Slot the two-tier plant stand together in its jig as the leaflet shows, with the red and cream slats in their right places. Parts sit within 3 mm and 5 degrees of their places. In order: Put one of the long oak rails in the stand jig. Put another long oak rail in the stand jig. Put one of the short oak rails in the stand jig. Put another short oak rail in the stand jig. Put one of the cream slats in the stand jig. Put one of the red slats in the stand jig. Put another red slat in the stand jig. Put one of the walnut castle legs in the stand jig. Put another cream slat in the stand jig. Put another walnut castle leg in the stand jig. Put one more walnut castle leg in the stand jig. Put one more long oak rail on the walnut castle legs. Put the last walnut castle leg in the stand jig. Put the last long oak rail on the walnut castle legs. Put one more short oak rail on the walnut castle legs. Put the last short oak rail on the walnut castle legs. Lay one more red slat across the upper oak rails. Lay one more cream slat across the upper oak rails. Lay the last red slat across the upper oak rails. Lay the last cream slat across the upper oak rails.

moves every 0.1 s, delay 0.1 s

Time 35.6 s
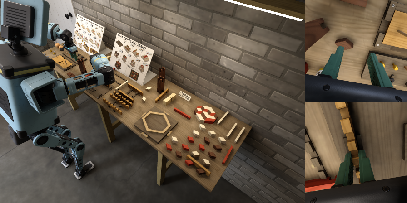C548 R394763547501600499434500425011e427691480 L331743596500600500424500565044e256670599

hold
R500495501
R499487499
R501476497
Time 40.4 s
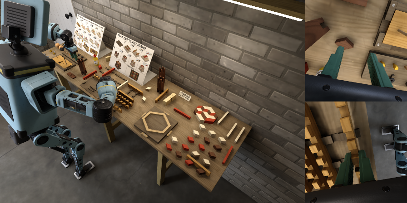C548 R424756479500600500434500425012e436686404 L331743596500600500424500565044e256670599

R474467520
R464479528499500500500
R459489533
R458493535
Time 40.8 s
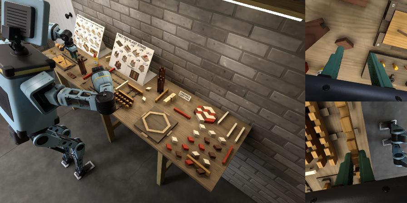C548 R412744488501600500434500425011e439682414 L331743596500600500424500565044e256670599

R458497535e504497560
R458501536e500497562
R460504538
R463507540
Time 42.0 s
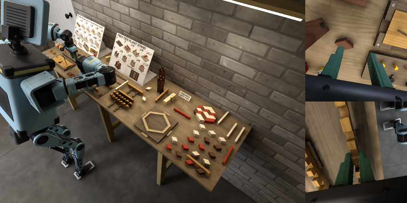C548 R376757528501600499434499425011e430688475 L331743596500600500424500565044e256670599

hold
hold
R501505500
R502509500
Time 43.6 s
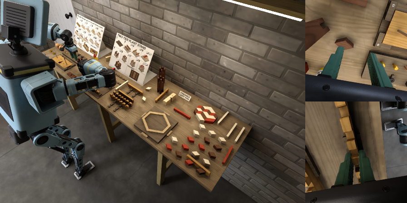C548 R377763528501600499434500425012e430692475 L331743596500600500424500565044e256669599

hold
R500504500500500500514
R500503501500500500510
hold
R500497501
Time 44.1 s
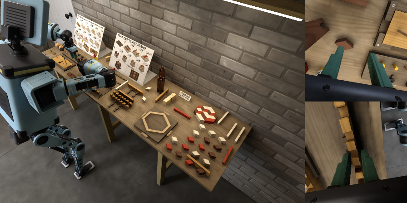C548 R377764528501600499434500425022e430693475 L331743596500600500424500565044e256670599

R500486500
R503475500
R517472500
R533475500
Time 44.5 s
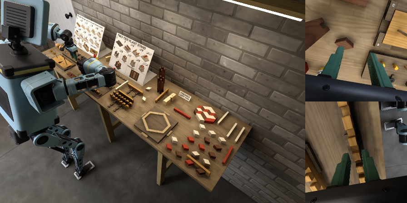C548 R377758528501600499434500425022e430690475 L331743596500600500424500565044e256670599

R547483500
R554491500e513490471
R556496501e511493473
R556496502500500500500e508496477
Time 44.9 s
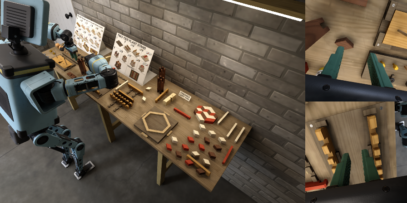C548 R395751528501600499434500425022e436685464 L331743596500600500424500565044e256670599

R556496503e506497480
R556497503501500500500e504498485
R554496501 L500501500
R553493499
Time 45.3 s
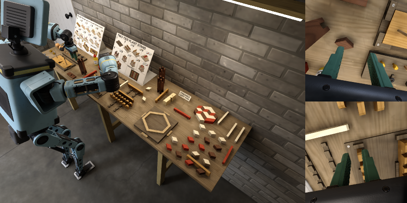C548 R419749529500600500434500425022e439683455 L331743596500600500424500565044e256669599

R554491499
R553492499
R548492501
R541493504
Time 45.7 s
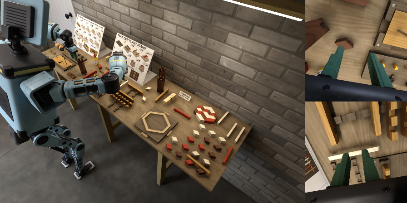C548 R442746529500600500434500425022e439682452 L331743596500600500424500565044e256670599

R530499504
R519505503
R509505501
hold
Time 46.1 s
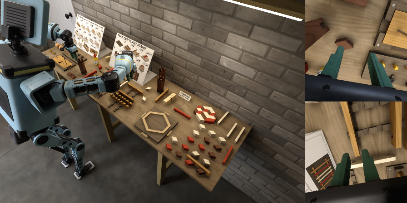C548 R456745530500600500434500425022e439683455 L331743596500600500424500565044e256670599

R500500500
hold
R501502500
R505508496
R508516492
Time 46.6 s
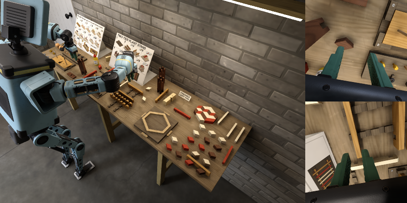C548 R457746530500600500434500425022e439683455 L331743596500600500424500565044e256670599

R509523491
R508526493
R505525496
R502522498
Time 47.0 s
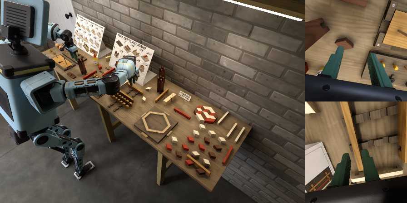C548 R460754527500600500434500425022e439687454 L331743596500600500424500565044e256670599

R501518499
R501515499
R500508500
hold
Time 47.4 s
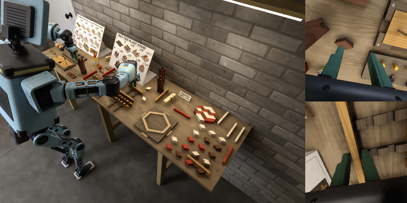C548 R461763526500600500434500425022e438691454 L331743596500600500424500565044e256670599

hold
hold
R497488502
R494476504e502485501
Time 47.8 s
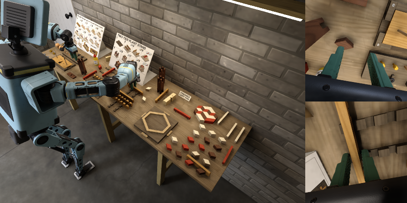C548 R461763526500600500434500425022e438691454 L331743596500600500424500565044e256670599

R492468505
R492468504499501500500
R494472505
R495479506
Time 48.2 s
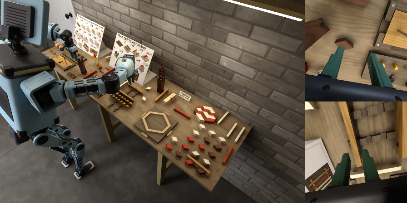C548 R458750528500600500434500425022e439685454 L331743596500600500424500565044e256670599

R497489503
R499496501
R500500500
hold
R500502501
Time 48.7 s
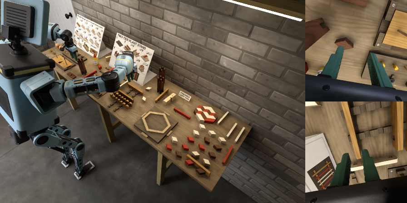C548 R457746530500600499434500425022e439682455 L331743596500600500424500565044e256670599

R499509502
R498518504
R498524504
R499526503501499501500
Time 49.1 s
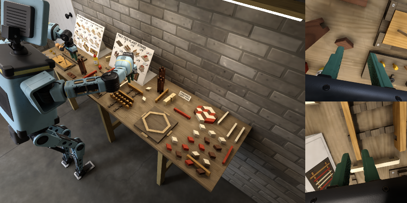C548 R456749531500600499434500425022e438684456 L331743596500600500424500565044e256670599

R501524501
R501521500500500500500
R500517500
R498513500
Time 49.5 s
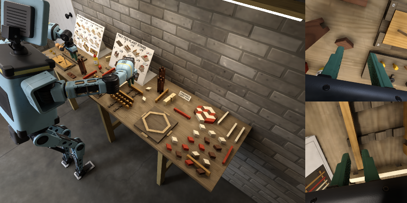C548 R456759531499600500434500425022e437689458 L331743596500600500424500565044e256670599

R499507500
hold
hold
hold
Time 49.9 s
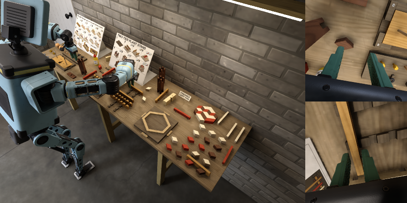C548 R456763531500600500434500425022e437691459 L331743596500600500424500565044e256670599

R497488502
R495476504
R493469505
R492470504
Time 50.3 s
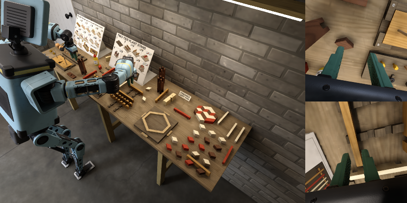C548 R454757532500600500434500425022e437689458 L331743596500600500424500565044e256670599

R493473505
R494479504
R496489502500500500500
R499496500
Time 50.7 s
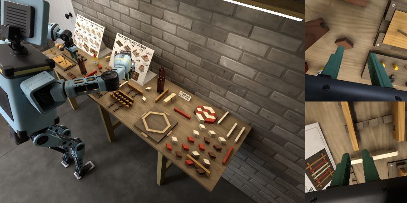C548 R451746534500600500434500425022e438684458 L331743596500600500424500565044e256670599

hold
hold
R508506493
R516513486
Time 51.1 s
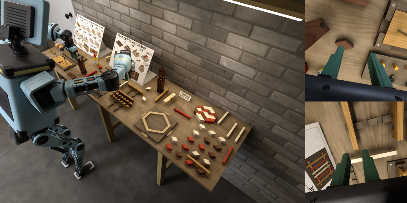C548 R452746534500600500434500425022e438683458 L331743596500600500424500565044e256670599

R521520483500501500500
R521523485
R514526491
R507525497
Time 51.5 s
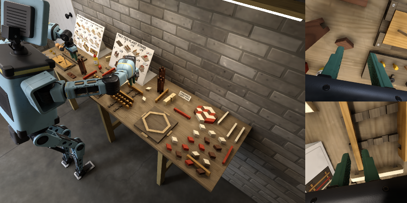C548 R460755527500600500433500425022e439687454 L331743596500600500424500565044e256670599

R502521500
R501516500e499503502
R500509500
hold
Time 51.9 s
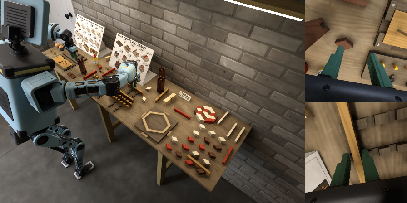C548 R461763527500600500433500425022e438691455 L331743596500600500424500565044e256670599

hold
hold
R498488501
R495475503
R493467506
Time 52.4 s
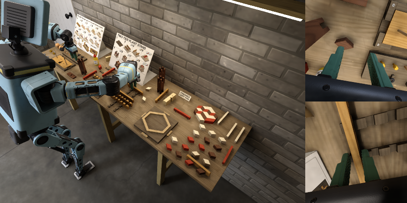C548 R461762527500600500433500425022e438690455 L331743596500600500424500565044e256670599

R492467506
R493472506500499499500
R495479505
R497489503500500500500
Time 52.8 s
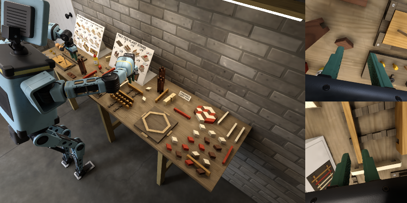C548 R458748530501600500434501425022e439684455 L331743596500600500424500565044e256670599

R499497501
hold
hold
R501509498
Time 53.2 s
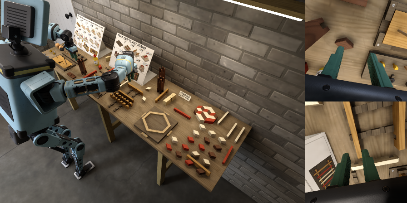C548 R457745530501600500434501425022e439683455 L331743596500600500424500565044e256670599

R502519496
R502526495500500501500
R502526496
R501524498
